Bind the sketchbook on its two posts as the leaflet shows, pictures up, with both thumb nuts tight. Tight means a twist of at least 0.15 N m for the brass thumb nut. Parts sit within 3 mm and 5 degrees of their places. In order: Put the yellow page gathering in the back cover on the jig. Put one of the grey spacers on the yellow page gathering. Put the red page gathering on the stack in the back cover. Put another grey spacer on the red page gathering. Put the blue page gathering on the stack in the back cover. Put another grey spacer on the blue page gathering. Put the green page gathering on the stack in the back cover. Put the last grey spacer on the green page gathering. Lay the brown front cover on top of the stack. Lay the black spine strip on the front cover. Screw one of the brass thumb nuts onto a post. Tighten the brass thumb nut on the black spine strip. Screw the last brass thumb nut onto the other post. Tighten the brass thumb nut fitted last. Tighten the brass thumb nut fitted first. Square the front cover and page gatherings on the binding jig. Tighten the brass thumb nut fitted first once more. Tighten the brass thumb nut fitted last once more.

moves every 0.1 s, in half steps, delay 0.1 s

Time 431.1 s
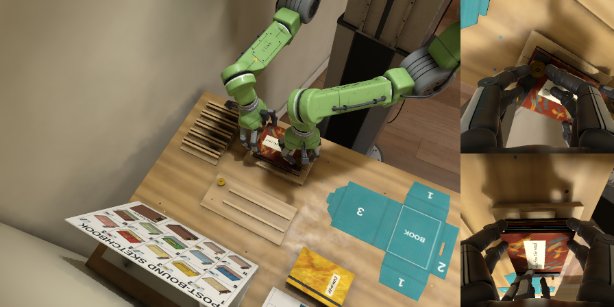C562 R500743388521597487549501587084t518450647i518550647m482555646r482445646e530680458 L526740367500600499400500502019t519518647i518483647m482471647r482529647e599681390

hold
hold
hold
hold
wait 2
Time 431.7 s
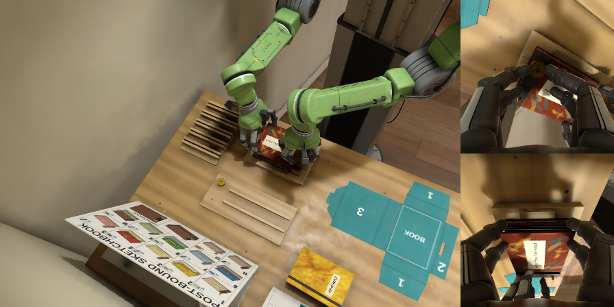C562 R500743388521597487549501587084t518450647i518550647m482555646r482445646e530680458 L526740367500600499400500502019t519518647i518483647m482471647r482529647e599681390

hold
hold
hold
hold
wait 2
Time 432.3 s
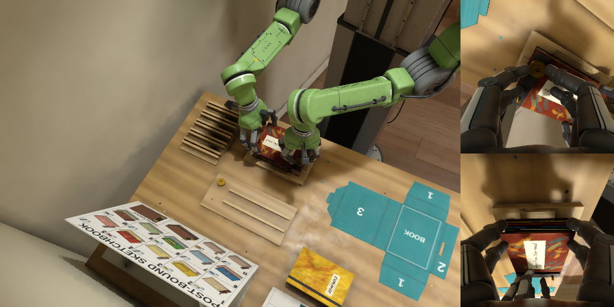C562 R500743388521597487549501587084t518450647i518550647m482555646r482445646e530680458 L526740367500600499400500502019t519518647i518483647m482471647r482529647e599681390

hold
hold
hold
hold
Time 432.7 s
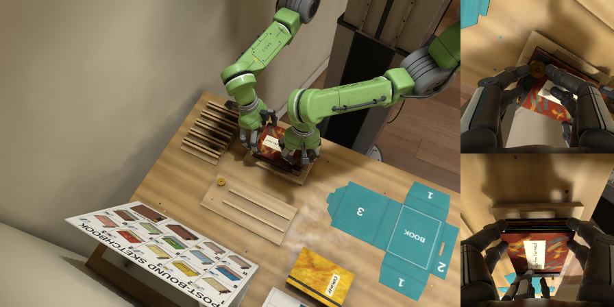C562 R500743388521597487549501587084t518450647i518550647m482555646r482445646e530680458 L526740367500600499400500502019t519518647i518483647m482471647r482529647e599681390

hold
hold
hold
hold
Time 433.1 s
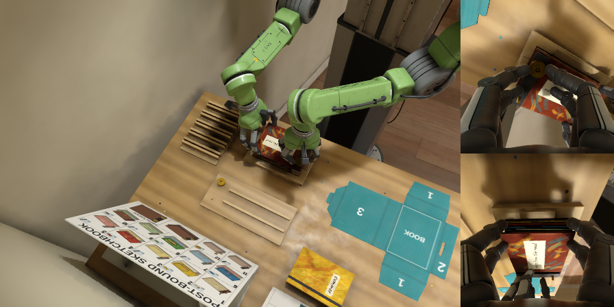C562 R500743388521597487549501587084t518450647i518550647m482555646r482445646e530680458 L526740367500600499400500502019t519518647i518483647m482471647r482529647e599681390

hold
hold
hold
hold
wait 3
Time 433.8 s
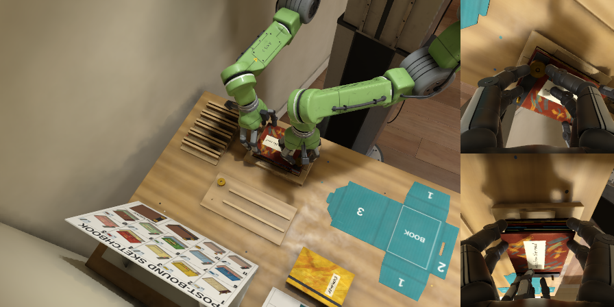C562 R500743388521597487549501587084t518450647i518550647m482555646r482445646e530680458 L526740367500600499400500502019t519518647i518483647m482471647r482529647e599681390

hold
hold
hold
hold
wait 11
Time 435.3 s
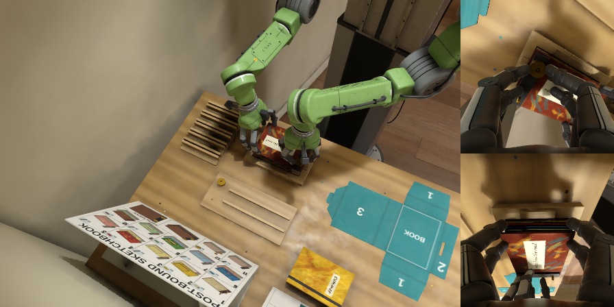C562 R500743388521597487549501587084t518450647i518550647m482555646r482445646e530680458 L526740367500600499400500502019t519518647i518483647m482471647r482529647e599681390

hold
L502502499500508500500
L504504500502514499500
L504504500502518499500
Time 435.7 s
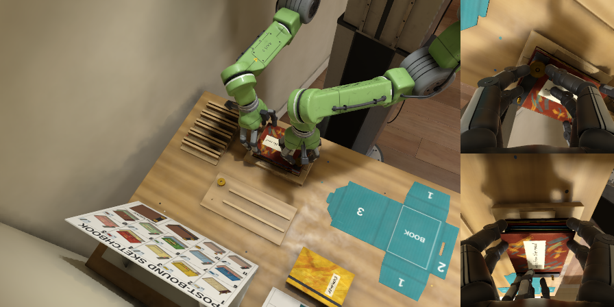C562 R500743388521597487549501587084t518450647i518550647m482555646r482445646e530680458 L526740367500600499400500505019t519518647i518482647m482471647r482529647e599681390

L504504498500518500500
L503504497500516500500
L503504497500514500500
L503502497500512500500
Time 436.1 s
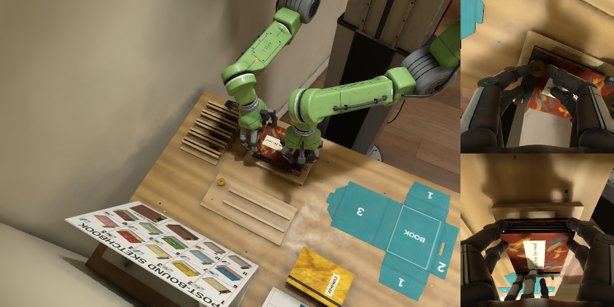C562 R500743388521597487549501587084t518450647i518550647m482554646r482445646e530680458 L527740367500600499401500517019t519518647i518482647m482471647r482529647e600681390

L503502497500510500500
hold
hold
L500502496
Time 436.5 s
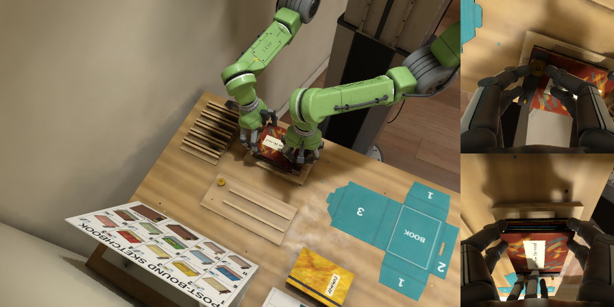C562 R500743388521597487549501587084t518450647i518550647m482554646r482445646e530680458 L527740368500600499403500522018t519517647i518483647m482471647r482529647e601681390

hold
hold
hold
hold
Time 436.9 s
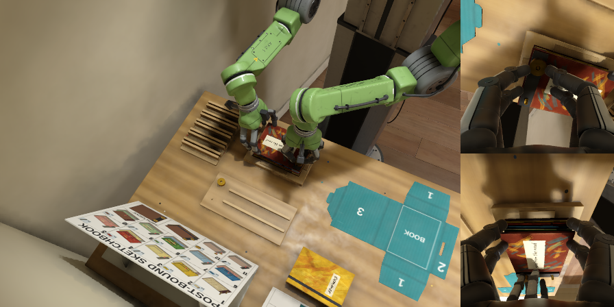C562 R500743388521597487549501587084t518450647i518550647m482554646r482445646e530680458 L527740368500600499403500522018t518517647i518483647m482471647r482529647e601681390

hold
hold
hold
hold
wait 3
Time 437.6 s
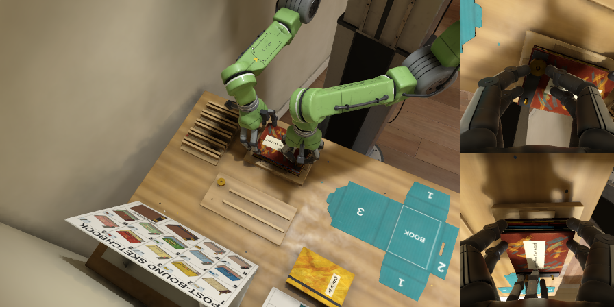C562 R500743388521597487549501587084t518450647i518550647m482554646r482445646e530680458 L527740368500600499403500522018t518517647i518483647m482471647r482529647e601681390

hold
hold
hold
hold
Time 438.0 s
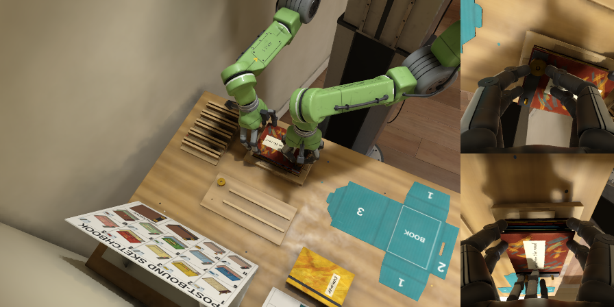C562 R500743388521597487549501587084t518450647i518550647m482554646r482445646e530680458 L527740368500600499403500522018t518517647i518483647m482471647r482529647e601681390

hold
hold
hold
hold
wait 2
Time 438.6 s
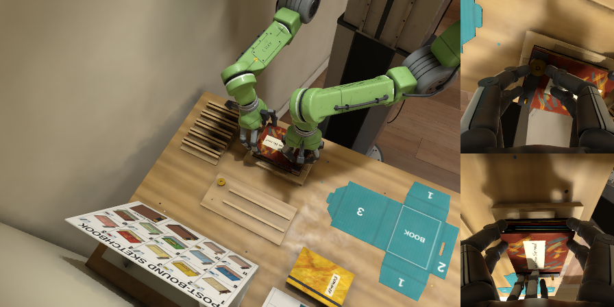C562 R500743388521597487549501587084t518450647i518550647m482554646r482445646e530680458 L527740368500600499403500522018t518517647i518483647m482471647r482529647e601681390

hold
hold
hold
hold
hold
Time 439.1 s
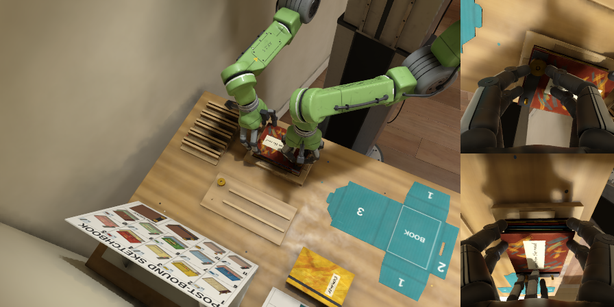C562 R500743388521597487549501587084t518450647i518550647m482554646r482445646e530680458 L527740368500600499403500522018t518517647i518483647m482471647r482529647e601681390

hold
hold
hold
hold
hold
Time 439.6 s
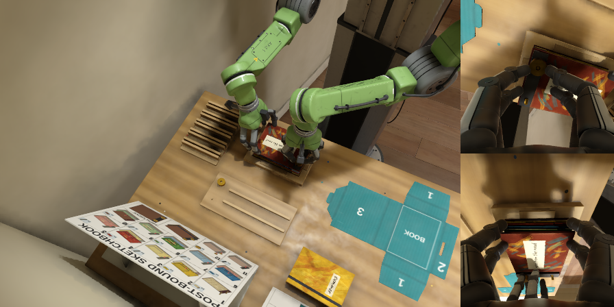C562 R500743388521597487549501587084t518450647i518550647m482554646r482445646e530680458 L527740368500600499403500522018t518517647i518483647m482471647r482529647e601681390

hold
hold
hold
hold
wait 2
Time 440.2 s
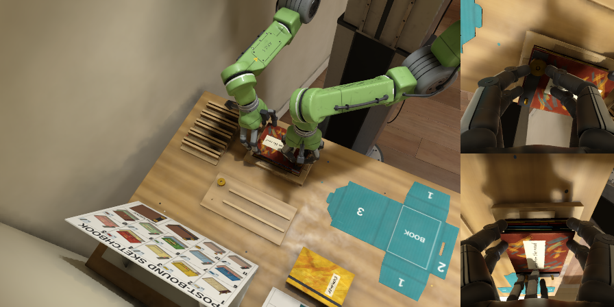C562 R500743388521597487549501587084t518450647i518550647m482554646r482445646e530680458 L527740368500600499403500522018t518517647i518483647m482471647r482529647e601681390

hold
hold
hold
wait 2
L507502491502548499500
